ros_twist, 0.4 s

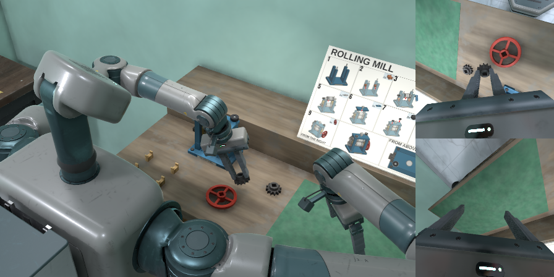R 506 -405 118, 25 -23 -94, 67 74 0, 120. L 574 -54 79, 24 -27 -93, -40 85 -35, 28. Base. Camera -285 -491 1008, 65 42 -64, 55 -84 1

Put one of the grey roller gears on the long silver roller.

right_twist: {linear: {x: 0.000, y: 0.000, z: 0.000}, angular: {x: 0.00, y: 0.00, z: 0.00}}
right_gripper: {position: 0.120}
left_twist: {linear: {x: 0.014, y: 0.172, z: 0.001}, angular: {x: -0.50, y: 0.37, z: 0.39}}
left_gripper: {position: 0.018}
cmd_vel: {linear: {x: 0.000, y: 0.000}, angular: {z: 0.000}}
